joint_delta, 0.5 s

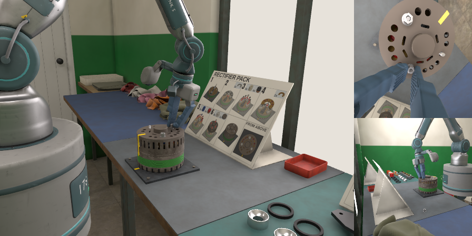R joints -26 32 119 24 36 -40, 408 246 133, -18 18 -97, -69 67 25, 12. Torso joints 255. Camera 328 -631 399, 10 96 -27, 99 -11 0

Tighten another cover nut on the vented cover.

R507483537565439639497
